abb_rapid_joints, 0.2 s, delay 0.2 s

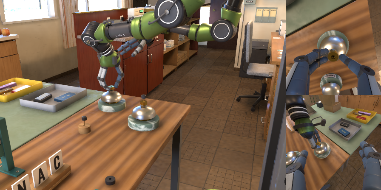R joints 14 8 91 69 -104 30, 590 -145 214, 61 58 -54, 65 -76 -7, 126, tips 0 -75 146, 12 74 147, -12 74 147. L joints -14 39 42 36 -98 65, 616 16 99, 0 0 -100, -63 -78 0, 27, tips 0 23 144, 12 -20 146, -12 -21 146. Torso joints 742. Camera 216 1052 465, 23 -91 -35, -97 -24 0
T_ROB_R: MoveAbsJ [14.3,7.5,91.2,69.5,-103.6,29.7], vmax, fine, tool0;
T_ROB_R: g_MoveTo 126.1;
T_ROB_R: Set_thumb [0.0,-74.8,145.6];
T_ROB_R: Set_index [11.5,73.6,146.7];
T_ROB_R: Set_middle [-11.5,73.6,146.7];
T_ROB_L: MoveAbsJ [-14.5,38.9,41.8,36.1,-98.0,65.0], vmax, fine, tool0;
T_ROB_L: g_MoveTo 26.6;
T_ROB_L: Set_thumb [0.0,23.0,144.3];
T_ROB_L: Set_index [11.5,-20.4,145.9];
T_ROB_L: Set_middle [-11.5,-21.0,145.8];
Set_torso [741.9];

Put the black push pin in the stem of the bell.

T_ROB_L: MoveAbsJ [-14.1,34.1,50.4,38.9,-92.1,78.2], vmax, fine, tool0;
T_ROB_L: g_MoveTo 31.4;
T_ROB_L: Set_thumb [0.0,24.9,145.3];
T_ROB_L: Set_index [11.5,-23.6,146.9];
T_ROB_L: Set_middle [-11.5,-23.3,146.8];
